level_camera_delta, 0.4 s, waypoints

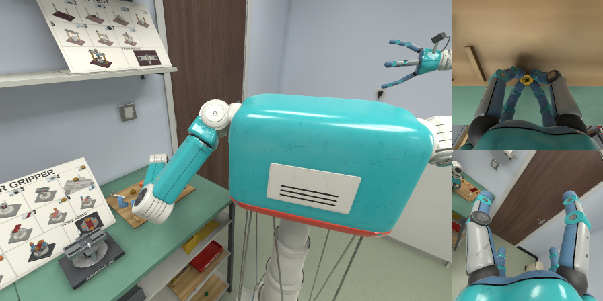R 574 48 781, -79 14 59, 61 8 79, 126, tips 0 -73 123, 72 0 123, 0 72 123, -72 0 123. L -279 645 747, -1 100 -1, -10 1 99, 16, tips 0 14 124, 16 0 123, 0 -16 125, -14 0 123. Base. Camera 668, 0 45 89, 100 -1 0

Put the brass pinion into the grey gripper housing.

R500500500 L500491500500500500484t500489495i487500493m500518491r514500492 B500500500
